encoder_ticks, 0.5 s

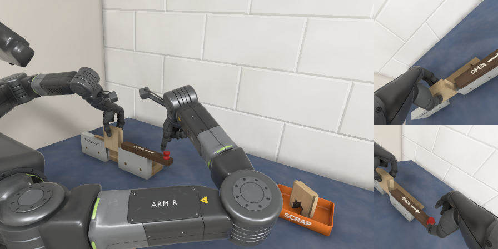R joints 108 58 -75 115 -94 67 -132, 501 -153 160, -1 29 -96, 95 29 8, 30, tips 15 16 125, 15 78 126, 6 43 74, -10 40 66, -21 39 60. L joints 112 32 -80 112 69 -97 76, 500 84 131, -1 5 -100, -100 -1 1, 19, tips 15 -28 124, 24 -61 125, 6 -61 125, -10 -43 56, -22 -42 51. Torso joints 181. Base. Camera -100 -564 498, 81 46 -35, 52 -85 7
3278,2707,1198,3355,978,2815,551,30,15,16,125,15,78,126,6,43,74,-10,40,66,-21,39,60,3317,2414,1140,3326,2834,944,2914,19,15,-28,124,24,-61,125,6,-61,125,-10,-43,56,-22,-42,51,181,0,0,2048

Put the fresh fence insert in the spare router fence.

3278,2706,1198,3355,978,2816,551,29,15,16,125,15,77,126,6,43,75,-10,40,66,-21,39,60,3307,2416,1134,3331,2824,949,2917,4,16,-45,119,22,-52,123,6,-52,121,-10,-43,56,-21,-42,51,181,0,0,2048
